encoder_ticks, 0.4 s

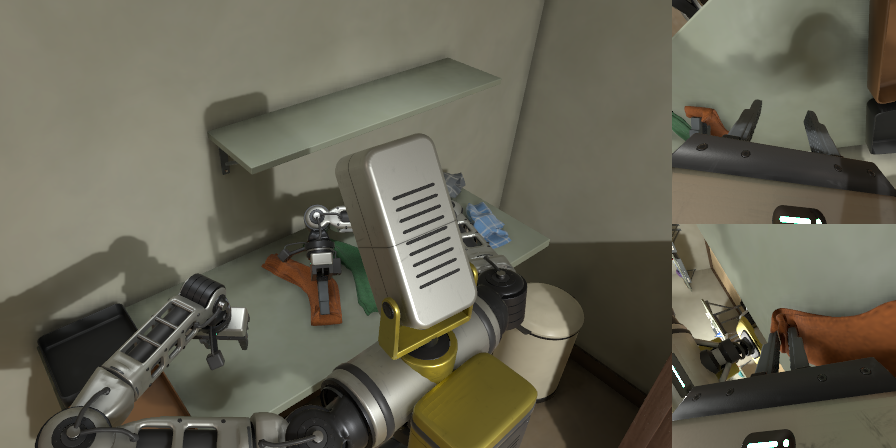R joints 81 33 -86 84 -47 93 -5, 373 -71 25, -64 43 -64, 53 -36 -77, 14. L joints 117 61 -104 128 -82 72 -155, 383 169 85, 24 -23 -94, 68 73 -1, 60. Torso joints 224. Base. Camera -303 468 917, 61 -52 -60, -65 -76 0
2972,2429,1069,3003,1514,3108,1993,14,3376,2738,870,3507,1120,2865,280,60,224,0,0,2048

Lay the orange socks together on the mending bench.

2983,2424,1072,2975,1514,3133,1985,14,3376,2738,870,3507,1120,2865,279,60,224,0,0,2048
